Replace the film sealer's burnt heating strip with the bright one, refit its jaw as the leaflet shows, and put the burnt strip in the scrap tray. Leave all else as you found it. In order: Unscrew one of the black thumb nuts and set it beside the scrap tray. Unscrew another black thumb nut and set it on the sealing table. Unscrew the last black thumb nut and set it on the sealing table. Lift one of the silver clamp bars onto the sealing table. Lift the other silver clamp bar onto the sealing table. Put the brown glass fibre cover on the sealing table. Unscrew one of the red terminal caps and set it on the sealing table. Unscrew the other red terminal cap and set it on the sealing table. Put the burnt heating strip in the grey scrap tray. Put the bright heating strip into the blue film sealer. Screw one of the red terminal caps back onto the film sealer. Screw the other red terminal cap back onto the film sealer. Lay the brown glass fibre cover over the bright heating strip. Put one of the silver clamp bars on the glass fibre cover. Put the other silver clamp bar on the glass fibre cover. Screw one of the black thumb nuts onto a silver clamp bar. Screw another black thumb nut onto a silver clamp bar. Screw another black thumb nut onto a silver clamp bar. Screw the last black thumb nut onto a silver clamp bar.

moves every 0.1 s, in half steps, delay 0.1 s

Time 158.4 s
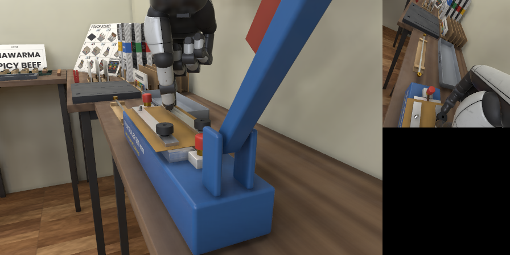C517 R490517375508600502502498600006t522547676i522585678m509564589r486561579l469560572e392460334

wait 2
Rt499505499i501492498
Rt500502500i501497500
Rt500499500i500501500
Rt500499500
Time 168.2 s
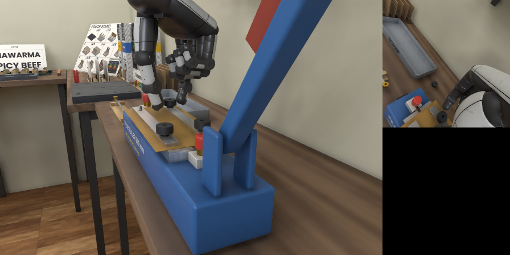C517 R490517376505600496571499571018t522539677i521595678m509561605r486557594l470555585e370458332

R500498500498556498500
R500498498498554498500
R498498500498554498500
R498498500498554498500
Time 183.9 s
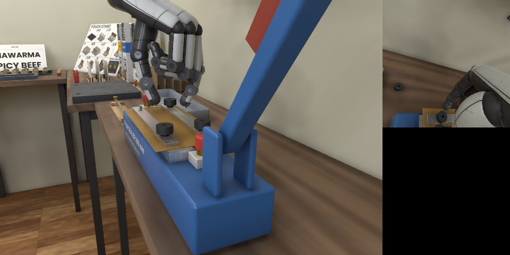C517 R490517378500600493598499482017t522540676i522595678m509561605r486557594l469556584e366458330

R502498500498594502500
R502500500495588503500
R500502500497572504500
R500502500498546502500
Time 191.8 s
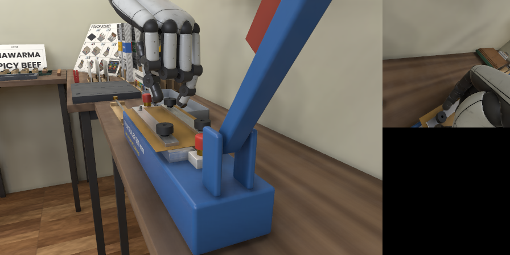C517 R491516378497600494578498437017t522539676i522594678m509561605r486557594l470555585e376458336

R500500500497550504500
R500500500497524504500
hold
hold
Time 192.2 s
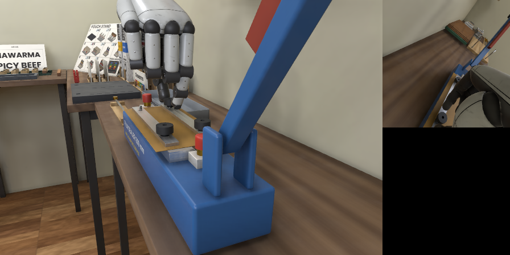C517 R493517378495600495548498413017t522539676i522594678m509561605r486557594l470555585e387460343

hold
Rt500503500i500496500
Rt500504500
Ri500496500
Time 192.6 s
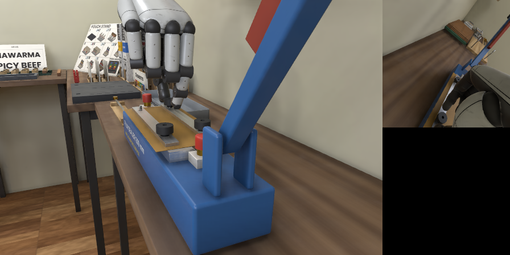C517 R492517378494600494549498413015t522541676i522592678m509561605r486557594l470555585e387460344

Rt500503500i500496500
Rt500503500i500496500
Ri500495500
Rt499503500i500495500
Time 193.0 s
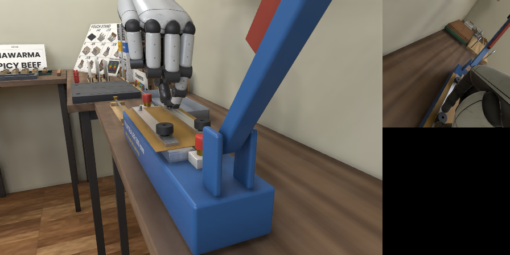C517 R492517378494600494549498413008t522545676i522588678m509562605r486557594l470555585e387460344

Rt499498500i500495500
R498500498500492500500t500501499i500498499
R498500498502472500500t501506499i501495498m500500498r500500497l501501498
R498498500502450500500t501510498i502492497m500499495r500500496l501501496
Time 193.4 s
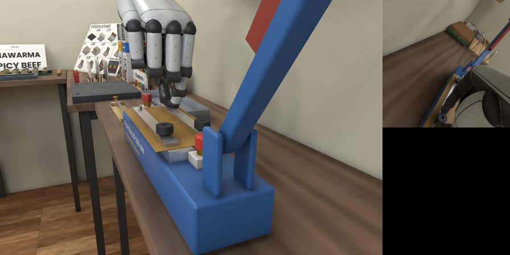C517 R492517378494600494553498415007t521545676i522585678m509562605r486557594l470555585e387460343

R498496500500426500500i501491497m500500495r500500496
R498498500500414498500i501490497m500500495r500500496l501501496
R498498498502410498500t500508498m500500495r500500496l501501496
R496498497504412499500r500501496
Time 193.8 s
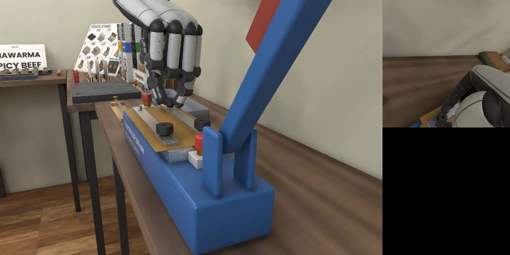C517 R491517378497600491590499456005t522547676i522584678m509562599r486557588l470557579e375458335

R496498497505424497500m500500496r500501496l500501497
R496498497505438497500t499508498i501491498m500500496r500501496l500501497
R496498497503444496500
R498498498502444498500t499507498i502490497m500501496r499501497l500501497
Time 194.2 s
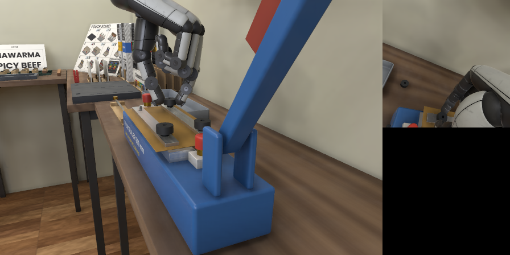C517 R490517378501600491600500509005t522547676i522585678m509562593r486558583l470558575e365458330

R498500498502444498500
R498500498502446498500m500501497r499502498l499501498
R498498498502446500500
R498498498504444501500
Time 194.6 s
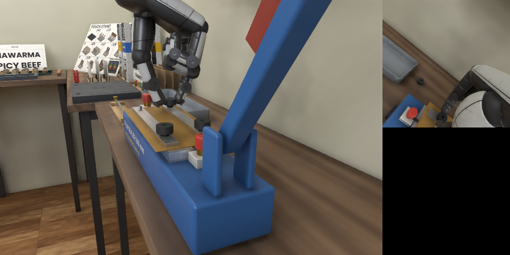C517 R490517377506600493588499548005t522547676i523585678m510563590r486559580l469559572e364458330

R498500498504442501500m500501499r500502499
R498500498502440500500
R498500498502438502500
R498500498502432502500
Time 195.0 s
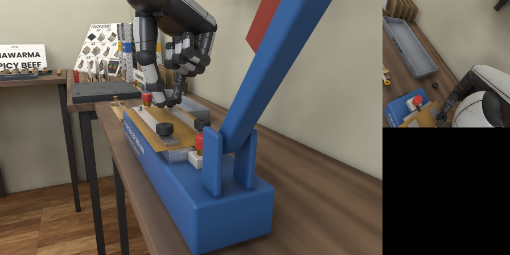C517 R489517376508600496559498581006t522547676i523585678m510564589r486561580l468559572e371458332

R500500498502428502500
R500500498502432502500
R501500496501442504500
R500500498499464504500
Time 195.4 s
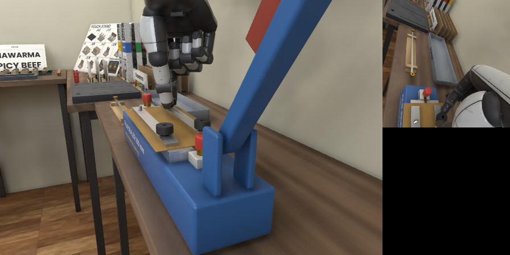C517 R490517375510600501513498599006t522547676i523585678m510564589r486561580l468559572e386459334

R500500498
hold
hold
Rt500505499i501494498
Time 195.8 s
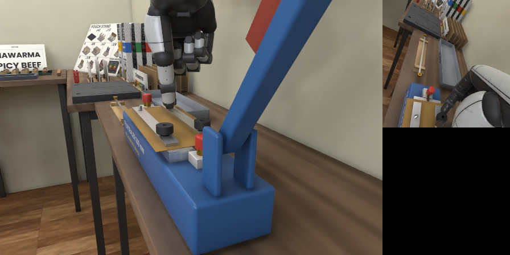C517 R490517375508600502502498600006t522547676i523585678m510564589r486561580l468559572e393461334

Rt500501500i500499500
Rt500499500i500501500
Rt500498500i500501500
Rt500498500i500501500
Rt500497500i500502500
Rt500494500i499507499m500500503r500499502l500499502
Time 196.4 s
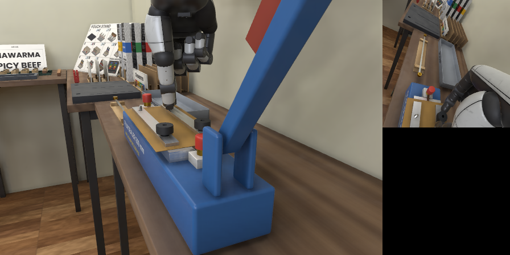C517 R490517375508600501502498600009t522545676i523587678m510564589r486561580l468559572e393461334

Ri499507499m500495506r500500505l502496504
Ri499504500m499499508r500498505l501499506
Rm500498507r500495506l501499504
Rt500499500m500501509r500496506l501499507
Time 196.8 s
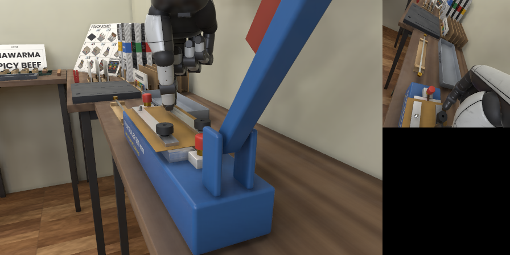C517 R490517375508600501502499600017t522540676i522594678m509561595r486560584l469557576e393461334

Rm500500507r500498505
R498496500500506500500m499502505l501499504
R498496500500524500500m499501503r500500503l500500502
R498498500500544498500r500501502
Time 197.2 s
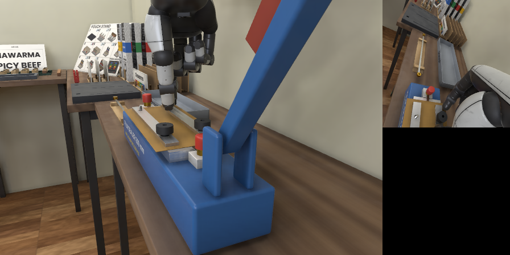C517 R490517375507600501506499600018t522539676i522595678m509562604r486556591l470555583e393461334

R498498500500560498500r500501502
R496496499500570498500
R496496497500570498500
R498496498501566496500
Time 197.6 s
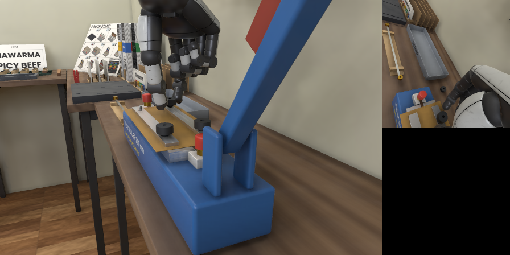C517 R489517376506600497549499587018t522539676i522595678m509562605r486557593l470555584e380458333

R500498500499560496500
R498498500499558496500
R498498500499558496500
R498498500498554498500
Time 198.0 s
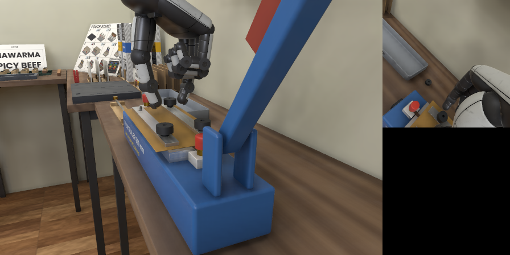C517 R489517377505600495583499556018t522539676i522595678m509562605r486557593l470555584e368458332

R500498500498554498500
R500498500498556498500
R500496500498556498500
R500498500498558500500
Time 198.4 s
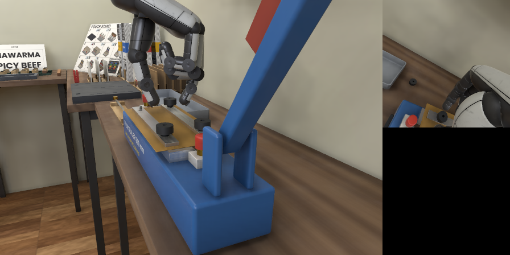C517 R490517378502600493598499518018t522539676i522595678m509562605r486557593l470555584e363458330

R502498500498562500500
R502498500498570500500
R500498500496580499500
R500500500496590501500
